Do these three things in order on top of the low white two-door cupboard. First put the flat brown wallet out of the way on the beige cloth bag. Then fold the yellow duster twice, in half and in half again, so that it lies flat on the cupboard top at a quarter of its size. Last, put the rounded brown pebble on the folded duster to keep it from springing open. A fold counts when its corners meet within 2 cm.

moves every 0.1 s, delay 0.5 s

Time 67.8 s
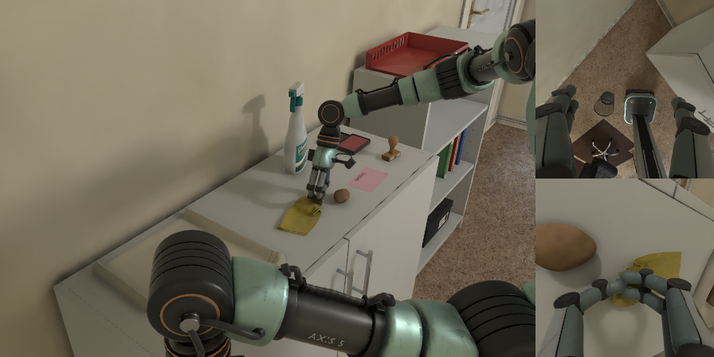C532 R532692524483592465460461417000t500492630i512504632m488502631e612606524 L480636322500600500491500600126t500575645i512426647m488426647e555604329

hold
R498493499501500500500
R495487499
R494484499502500499500
R494484499
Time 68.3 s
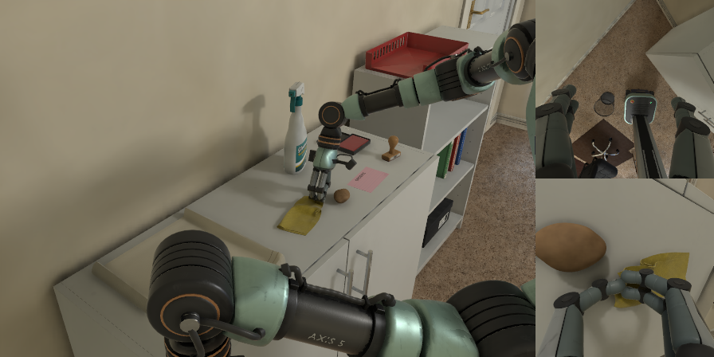C532 R532693525484593466460462417000t500492630i512504632m488502631e612607523 L480636322500600500491500600126t500575645i512426647m488426647e555604329

R493485499502500499500
R494486499
R497491500
hold
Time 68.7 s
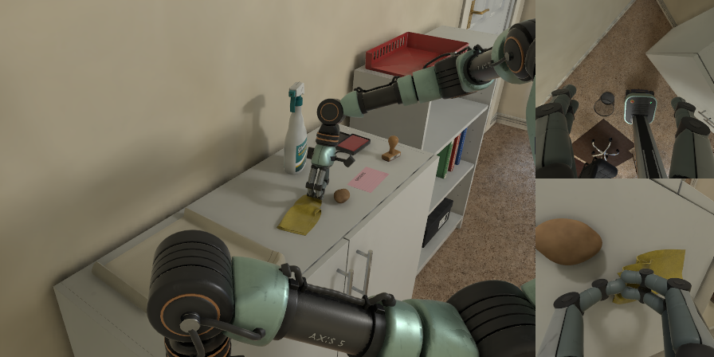C532 R531691525484593467459463416000t500492630i512504632m488502631e611605524 L480636322500600500491500600126t500575645i512426647m488426647e555604329

R502498499
hold
R501498498501500500500
R499497492504500499500
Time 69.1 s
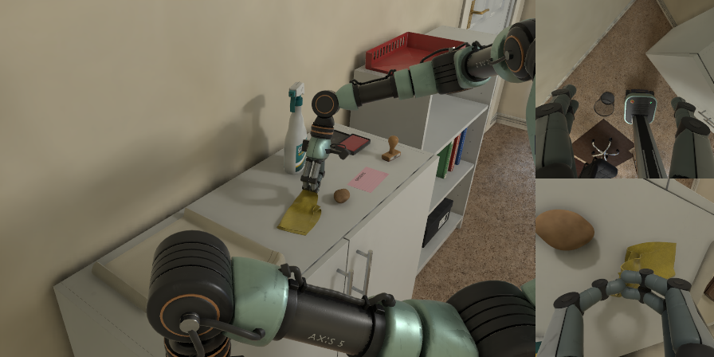C532 R528685525485594469459466415000t500492630i512504632m488502631e610603525 L480636322500600500491500600126t500575645i512426647m488426647e555604329

R496496485507500497500
R495496481509500495500
R494497480510500495500
R494498479511500495500
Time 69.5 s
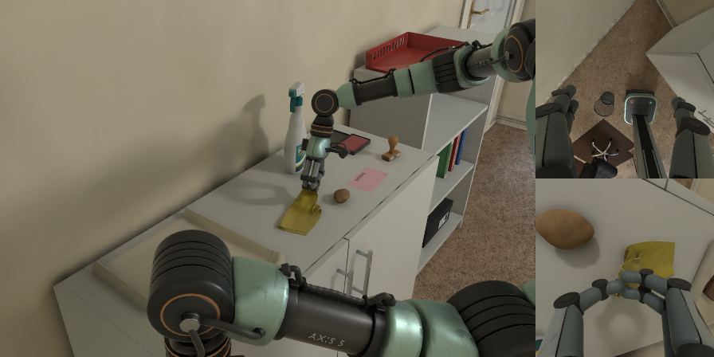C532 R528685526485594469459466416000t500492630i512504632m488502631e609603525 L480636322500600500491500600126t500575645i512426647m488426647e555604329

R494499480511500495500
R494501481512500495500
R494503481512500495500
R495504482512500494500
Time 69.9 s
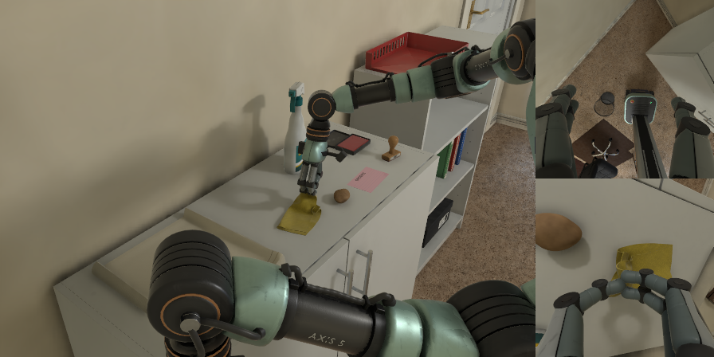C532 R526684520491597479458477412000t500492630i512504632m488502631e609606523 L480636322500600500491500600126t500575645i512426647m488426647e555604329

R495506482513500494500
R496507484513500494500
R497507486512500495500
R497507489510500496500
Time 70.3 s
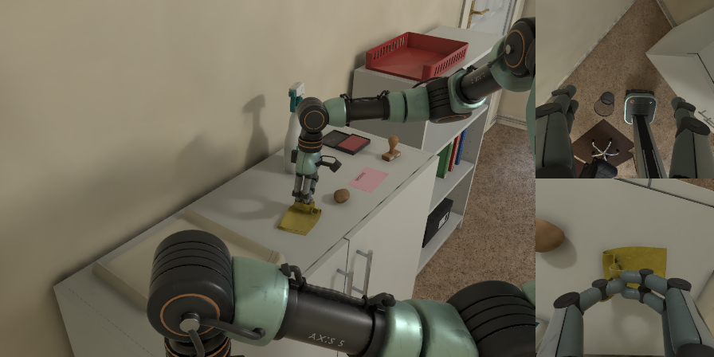C532 R523685512498600496456495410000t500492630i512504632m488502631e604617515 L480636322500600500491500600126t500575645i512426647m488426647e555604329

R498507491509500496500
R498507492508500496500
R499507493507500497500
R499504495505500498500
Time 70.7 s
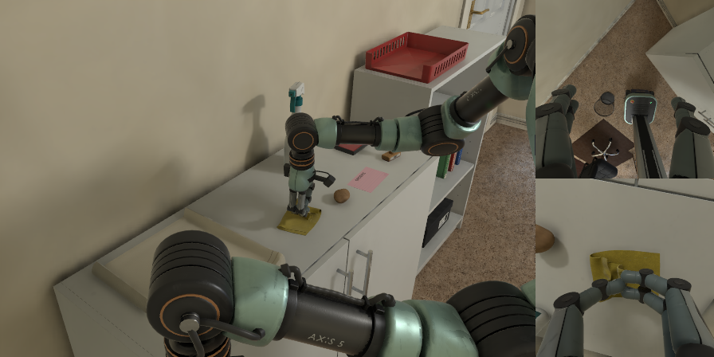C532 R520688506507599513457515411000t500492630i512503632m488502631e597629500 L480636322500600500491500600126t500575645i512426647m488426647e555604329

R501501498
hold
hold
hold
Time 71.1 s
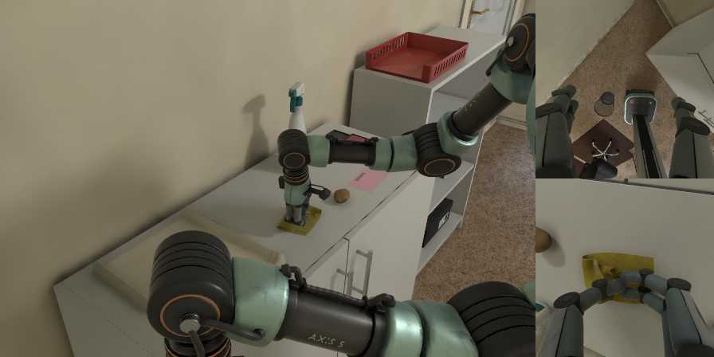C532 R519691502513596525458528414000t500492630i512503632m488502631e592635489 L480636322500600500491500600126t500575645i512426647m488426647e555604329

R500500496
R499502493
R498502491
R499502492
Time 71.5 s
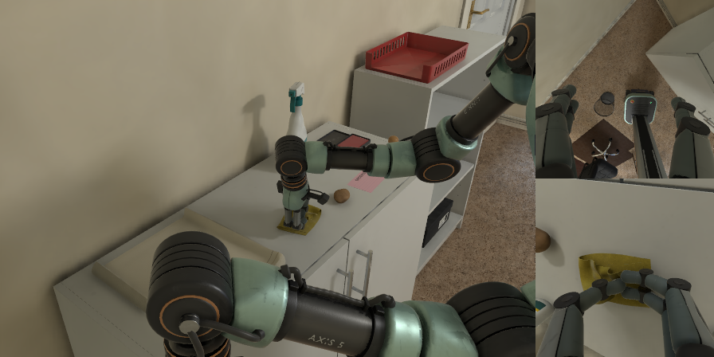C532 R519692502514595528458531415000t500492630i512503632m488502631e591637485 L480636322500600500491500600126t500575645i512426647m488426647e555604329

R500501495
R501500498
hold
hold
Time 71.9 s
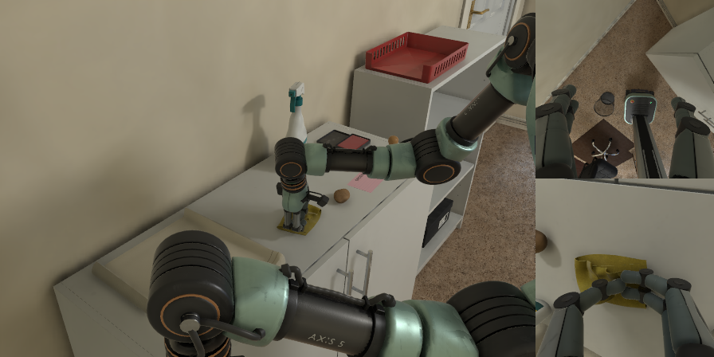C532 R518693500514595528458531415000t500492630i512503632m488502631e590637484 L480636322500600500491500600126t500575645i512426647m488426647e555604329

R501499498498500501500t500503498i500498498m500498498
R500500496496500502500t500497499i500505499m500506499
R499500496t500489500i500513499m500514499
R499500495t500487501i500514499m500514499
R499500495i500512500m500513500
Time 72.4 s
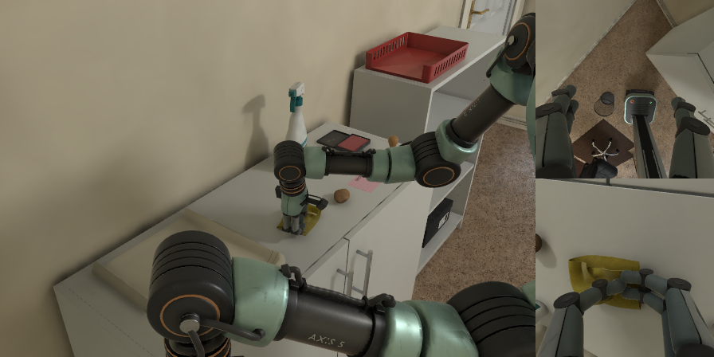C532 R518694499514595528458531415000t500492630i512503632m488502631e590638482 L480636322500600500491500600126t500575645i512426647m488426647e555604329

R499500495t500495500
R499500495
R499501495499499501500t500500499
R499501496495500503500
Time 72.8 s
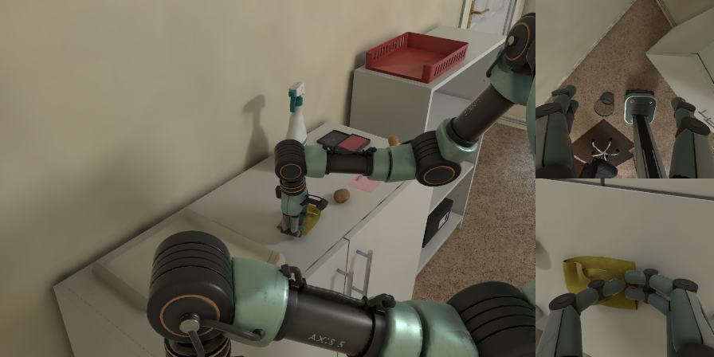C532 R517694497512596525458527414008t500486630i512511631m488510630e590637483 L480636322500600500491500600126t500575645i512426647m488426647e555604329

R500501496489500505500
R501501497486500507500
R501501496485500507500
R500499496488500505500
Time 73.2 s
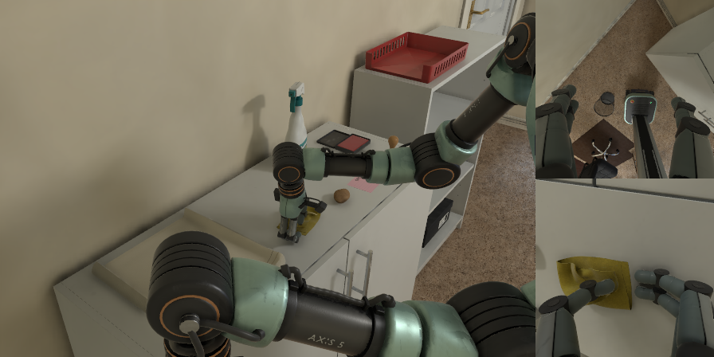C532 R516695495512596525458527414024t500479630i512520631m488520630e589638481 L480636322500600500491500600126t500575645i512426647m488426647e555604329

R499494496493500504500
R500486497497500502500
R501478500
R503475508
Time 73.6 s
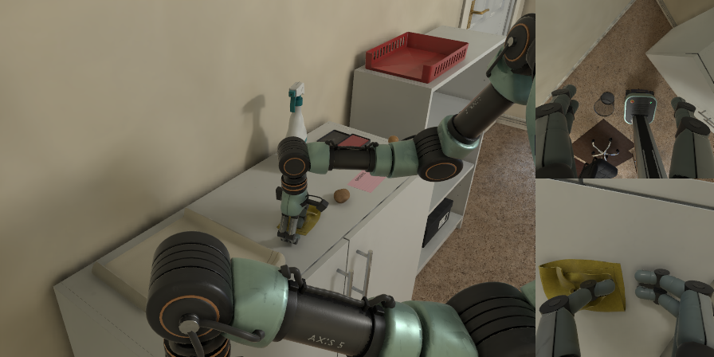C532 R515696493503600507457508410024t500479629i512520631m488520630e594636488 L480636322500600500491500600126t500575645i512426647m488426647e555604329

R506476516
R509479524
R509484527
R508486525
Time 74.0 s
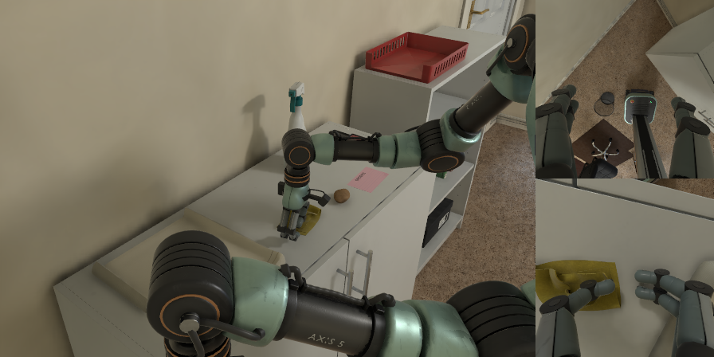C532 R515692492500600500456500410024t500479629i512520631m488520630e595635492 L480636322500600500491500600126t500575645i512426647m488426647e555604329

R507489519
R505493510
hold
hold
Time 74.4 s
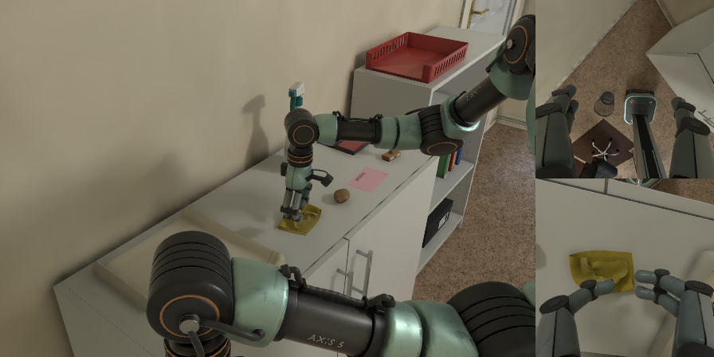C532 R517683500500600500457500410024t500479629i512520631m488520630e597629501 L480636322500600500491500600126t500575645i512426647m488426647e555604329

R501499499
R502500500500500501500i500499500
R506504503503497504500t500503499i500498499m500498499
R512509506507494508500t500502500i500498500m500498500
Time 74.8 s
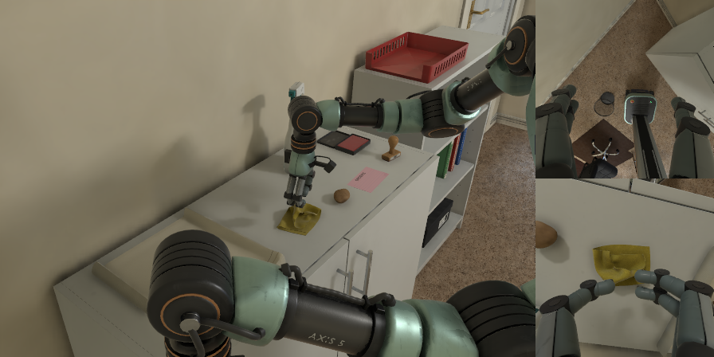C532 R519680507500600500457500410024t500479629i512520631m488520630e599623509 L480636322500600500491500600126t500575645i512426647m488426647e555604329

R516512507509492511500t500502499i500498499m500499500
R517513506509492512500t500503499i500497499m500498500
R514513505507492510500t500499500i500500501m500501500
R511513503506494507500t500499501i500501501m500499501
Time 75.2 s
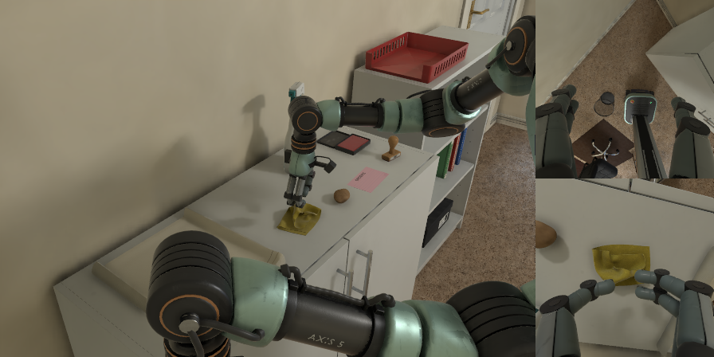C532 R519680507499600501457500410023t500479629i512520631m488520630e600623509 L480636322500600500491500600126t500575645i512426647m488426647e555604329

R506513502503497504500
R503513500501499502500
R501511500
R502510499
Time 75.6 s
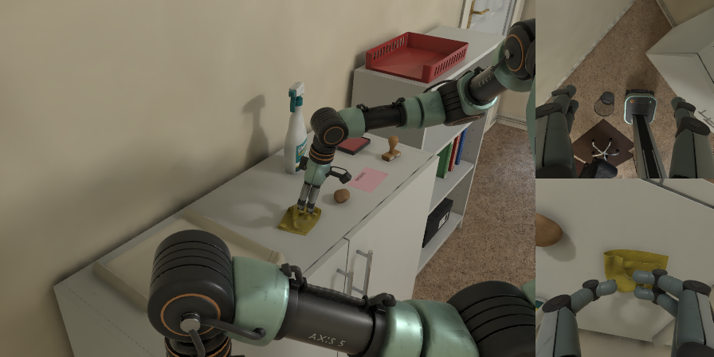C532 R525686510483598512467506406018t500483628i512517630m488518630e612618515 L480635322500600500491500600126t500575645i512426647m488426647e555604329

R502507499
R502506499
hold
hold
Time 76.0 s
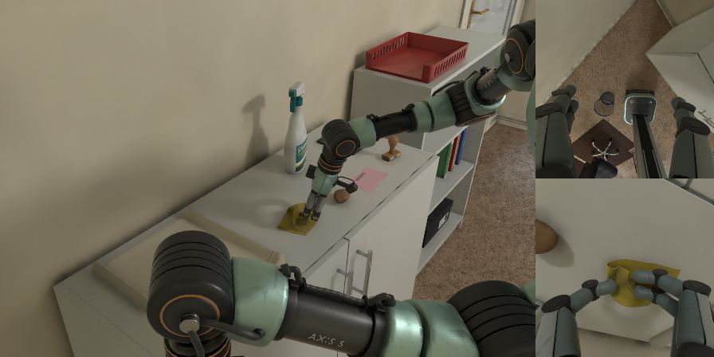C532 R527692511478596515471508405020t500481629i512518631m488518631e617619515 L480636322500600500491500600126t500575645i512426647m488426647e555604329

hold
R501499501t500502500i500497499m500497499
R501498501t500505500i500495499m500494499
R502498501i500495500m500495500
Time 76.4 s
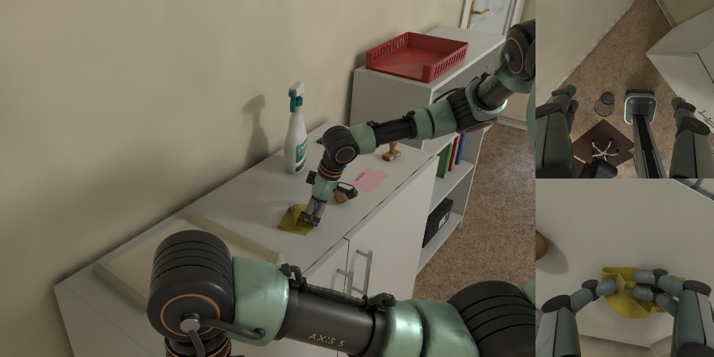C532 R527696511478596515471508405020t500481629i512518631m488518631e618622512 L480636322500600500491500600126t500575645i512426647m488426647e555604329

R502498501t500504500i500495500m500495500
R502498502t500503500i500495500m500495500
Rt500503500i500495500m500495500
R502498501t500503500i500495500m500495500
R502498501t500504500i500495500m500495500
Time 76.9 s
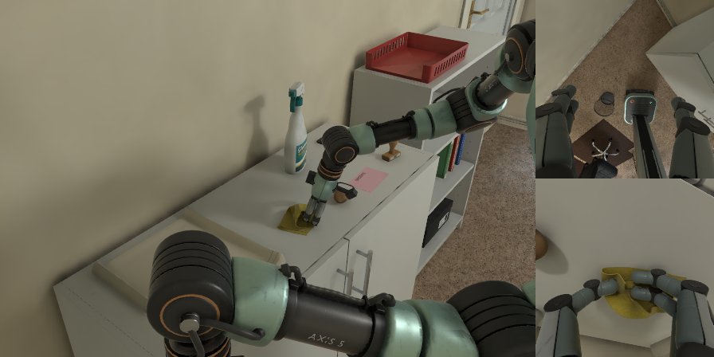C532 R527695511478596515471508405013t500484629i512515630m488514630e618622512 L480636322500600500491500600126t500575645i512426647m488426647e555604329

R502498502t500504500i500495500m500495500
Rt500504500i500495500m500495500
Rt500505500i500495500m500495500
Rt500505499i500495499
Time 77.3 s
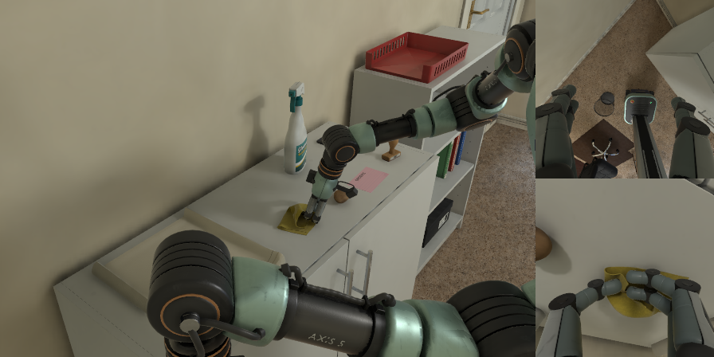C532 R527695512478596515471508405004t500488630i512509631m488509631e618621513 L480636322500600500491500600126t500575645i512426647m488426647e555604329

R501498500t500502498i500498498m500498498
Rt500505496i500496497m500495497
Ri500495497
hold
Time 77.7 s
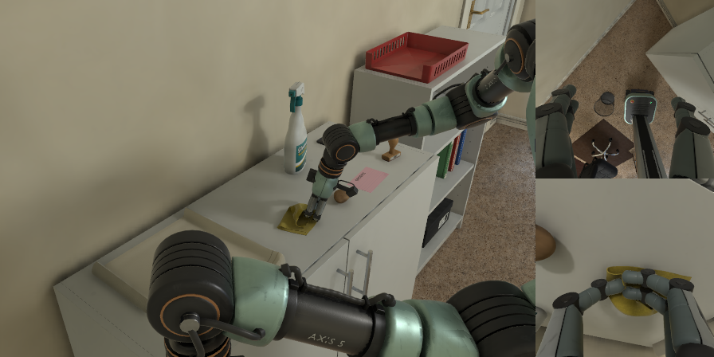C532 R528695513478596515471508405000t500492631i512504632m488504632e618620514 L480636322500600500491500600126t500575645i512426647m488426647e555604329

hold
R500496496500501499500
R499493494500501498500
R498492493500501498500
R498492493499502498500
R498493492499502498500
R498493493499501498500
R500495496
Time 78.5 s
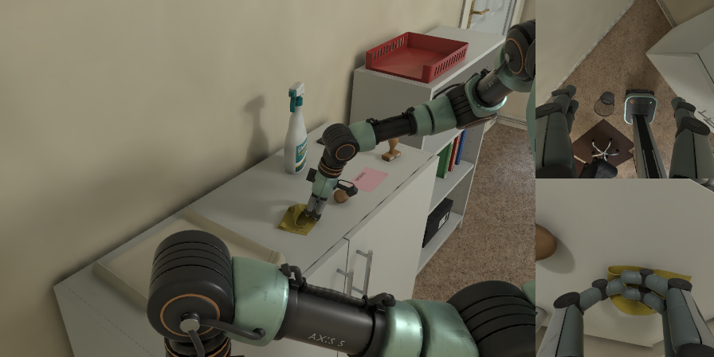C532 R527695513478596515470508405000t500492630i512504631m488503631e617620514 L480636322500600500491500600126t500575645i512426647m488426647e555604329

hold
hold
hold
R497498497502503498500
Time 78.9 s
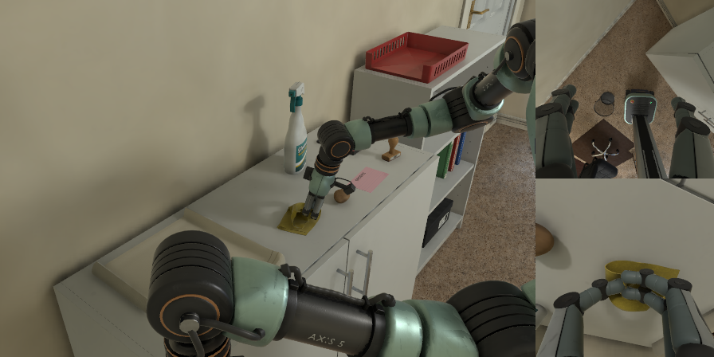C532 R526692510482597515468508406000t500492630i512504631m488503631e615622512 L480636322500600500491500600126t500575645i512426647m488426647e555604329

R493498493503505496500
R491498491503506494500
R492498491503506494500
R493498490503506494500
R496499490503504495500
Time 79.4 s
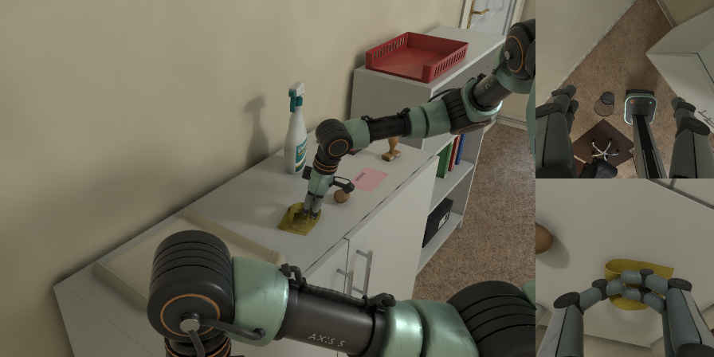C532 R526691509483598514468508406000t500492630i512504631m488503631e614622512 L480636322500600500491500600126t500575645i512426647m488426647e555604329

R498501490503503496500
R499502490503501496500
R500503491503500497500
R501503491503500497500
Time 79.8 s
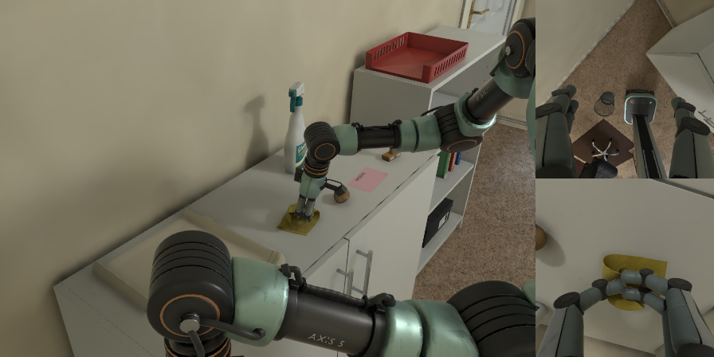C532 R522691506492598519461514409000t500492630i512504631m488503631e607630502 L480636322500600500491500600126t500575645i512426647m488426647e555604329

R502501494
hold
hold
R501499500
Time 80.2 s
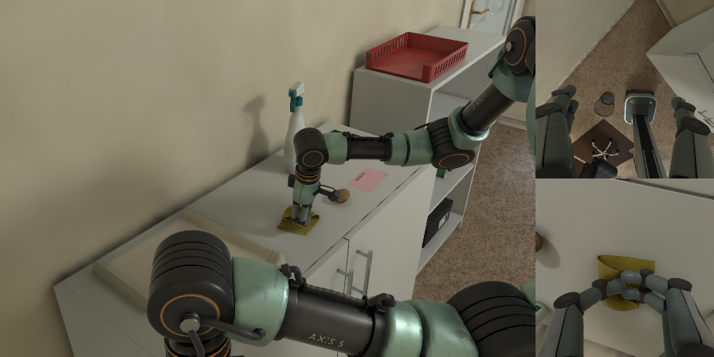C532 R521691502499597523459521411000t500492630i512504631m488503631e601635494 L480636322500600500491500600126t500575645i512426647m488426647e555604329

Ri500496498m500496498
R500500498498500500500t500500498i500501499m500501499
R500500496496500500500t500493499i500510499m500510499
R499500495t500488500i500514499m500514499
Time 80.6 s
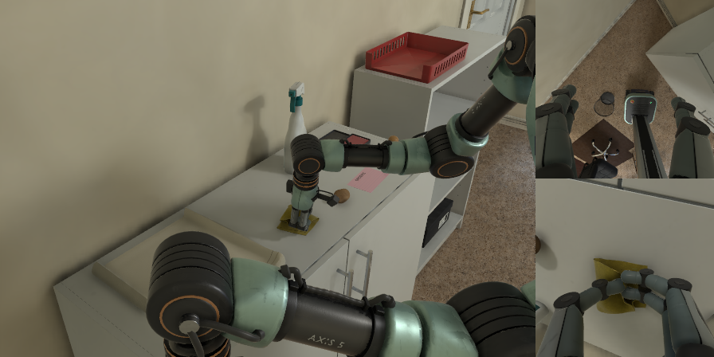C532 R521692500502597525459524412000t500492630i512504631m488503631e600637490 L480636322500600500491500600126t500575645i512426647m488426647e555604329

R499500495t500488500i500514500m500515500
R500500495t500493500
R500500495
R500500495
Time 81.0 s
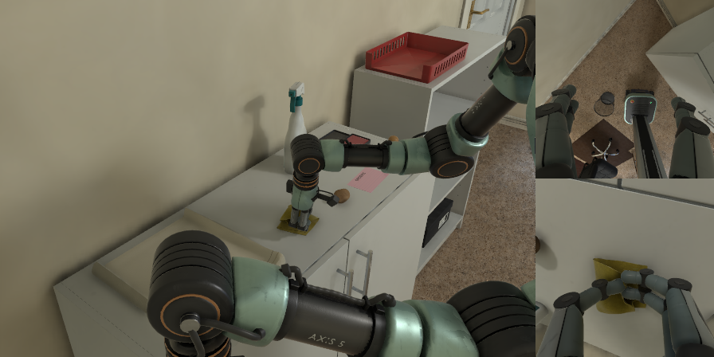C532 R521693500502597524459523412000t500492630i512504631m488503631e599637490 L480636322500600500491500600126t500575645i512426647m488426647e555604329

R500500495499500500500
R499501495494500500500
R498503496488501501500
R498504497485501502500
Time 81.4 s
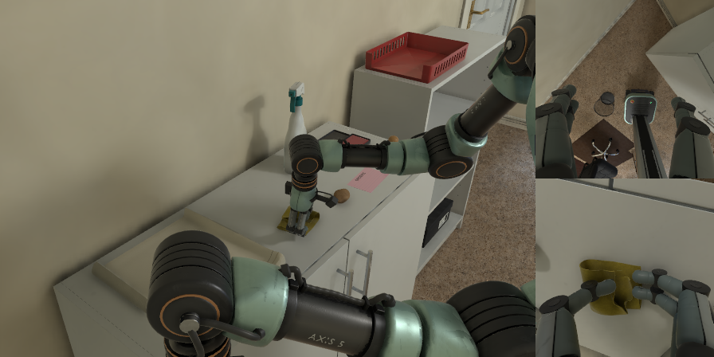C532 R520693498502598522459521411021t500480630i512518631m488518631e599637489 L480636322500600500491500600126t500575645i512426647m488426647e555604329

R499503497486501502500
R499501495490500501500
R499498494495500501500
R499491495
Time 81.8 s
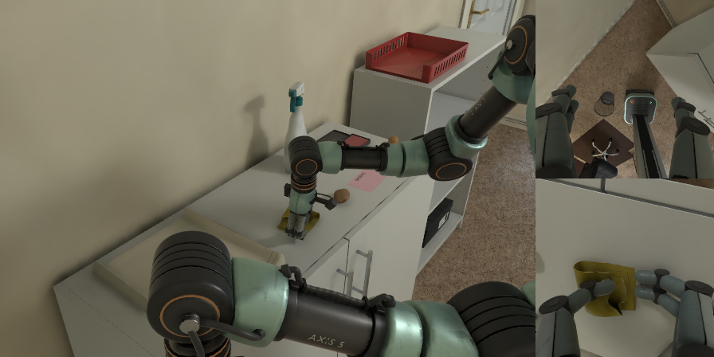C532 R519694496502598519459518410024t500479629i512520631m488520631e598637488 L480636322500600500491500600126t500575645i512426647m488426647e555604329

R500484497
R501479500500502500500
R502479503500504500500
R502484504500510500500
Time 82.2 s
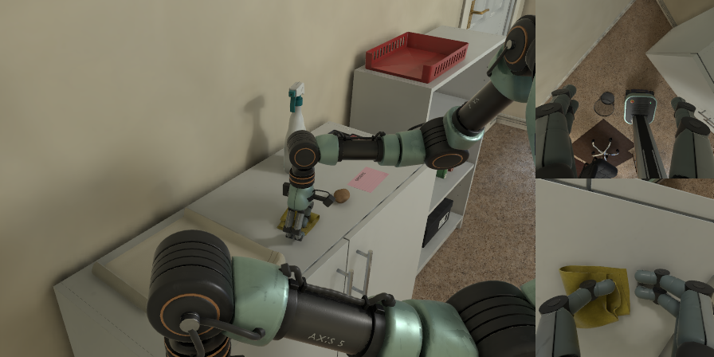C532 R518696494500600500458500409024t500479629i512520631m488520631e598634494 L480636323500600500491500600126t500575645i512426647m488426647e555604329

R502491503500515500500
R502494503500518500500
R502494503500519500500
R502494504500519500500
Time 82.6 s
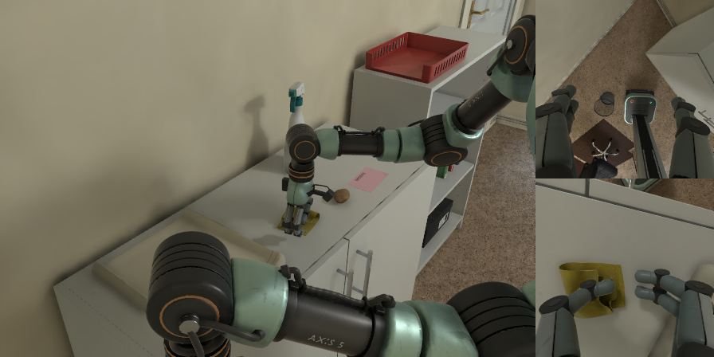C532 R517690493500600499457499410024t500479629i512520631m488520631e598633496 L480636322500600500491500600126t500575645i512426647m488426647e555604329

R503494504500519500500
R503495504500519500500
R502495504500519500500
R502495505500519500500
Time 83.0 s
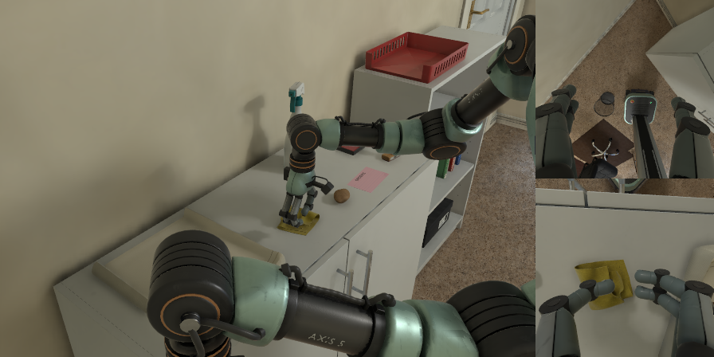C532 R518686495499600499441499420024t500479629i512520631m488520631e598631499 L480636322500600500491500600126t500575645i512426647m488426647e555604329

R502495505500519500500
R502495504500519500500
R502494504500518500500
R503494504500518500500
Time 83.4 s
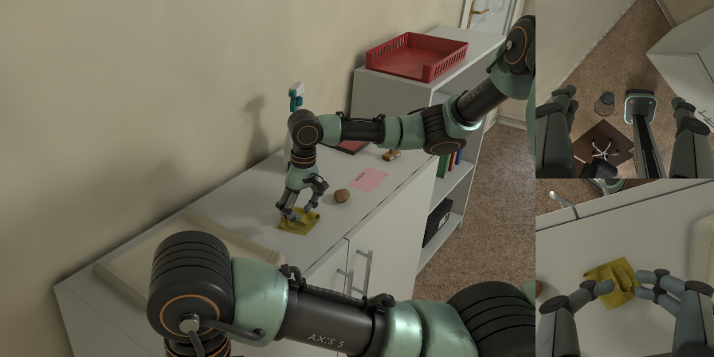C532 R518684496499600499420499440024t500479629i512520631m488520631e599629502 L480636322500600500491500600126t500575645i512426647m488426647e555604329

R503495504500518500500
R502495504501519500500
R502495505501519499500
R502494505500519499500
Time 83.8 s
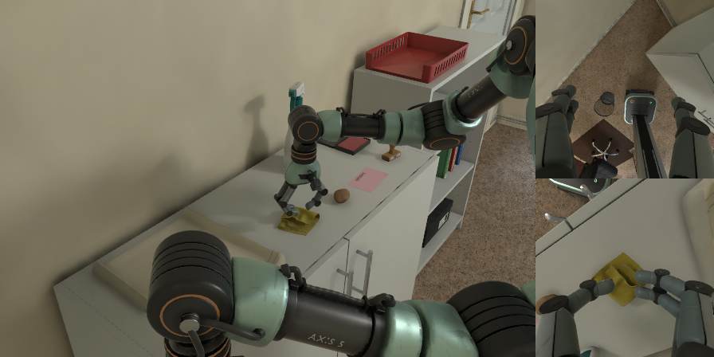C532 R519682499499600499407499464024t500479629i512520631m488520631e599627504 L480636322500600500491500600126t500575645i512426647m488426647e555604329

R502495504500518500500
R503495504500518500500
R503495504500519500500
R503494504500519500500
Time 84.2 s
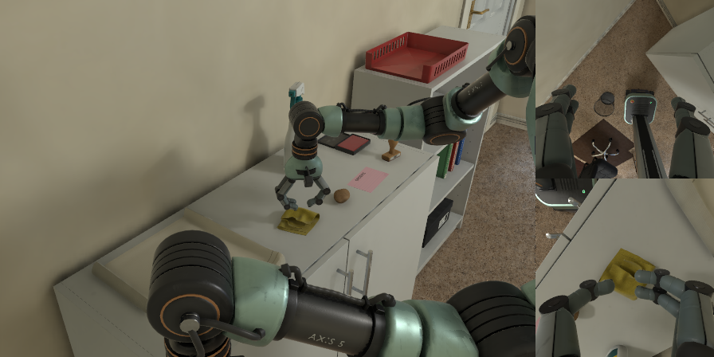C532 R519680501499600500400499491024t500479629i512520631m488520631e600626506 L480636322500600500491500600126t500575645i512426647m488426647e555604329

R502495504500518500500
R502496504500515500500
R502496503500513500500
hold
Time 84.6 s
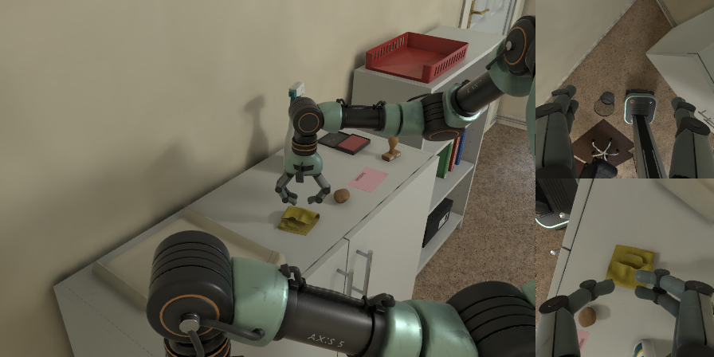C532 R520679503500600500402500518024t500479629i512520631m488520631e600624508 L480636322500600500491500600126t500575645i512426647m488426647e555604329

R502498499501502500500
hold
R501499499500500500500
hold
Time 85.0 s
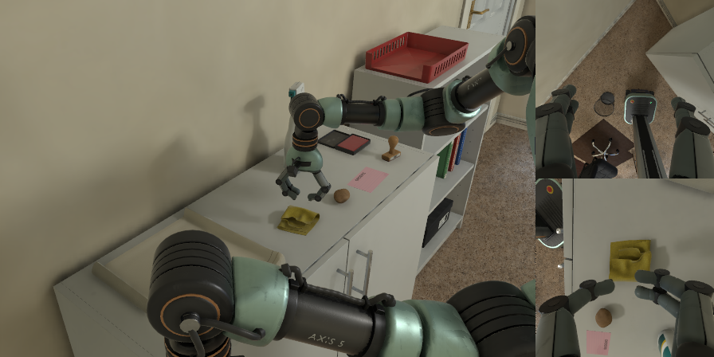C532 R520677505500600500410500543024t500479629i512520631m488520631e600622510 L480636322500600500491500600126t500575645i512426647m488426647e555604329

hold
R501499499500496500500t500504500i500496500m500496500
R501500498501491501500t500503499i500498499m500498499
R501501497501486501500t500503500i500497500m500497500
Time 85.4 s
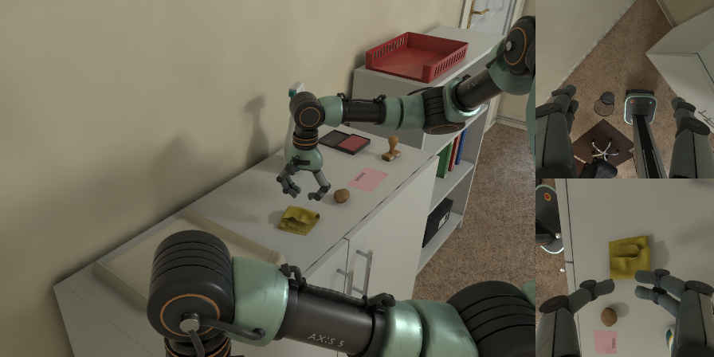C532 R520677505500600500413500549024t500479629i512520631m488520631e600621510 L480636322500600500491500600126t500575645i512426647m488426647e555604329

R501502496501483500500t500502499i500498499m500498499
R500503497502482500500t500501500i500499500m500499500
R499503497502481501500t500501499i500498499m500498499
R500503496501481501500t500499501i500501501m500500501
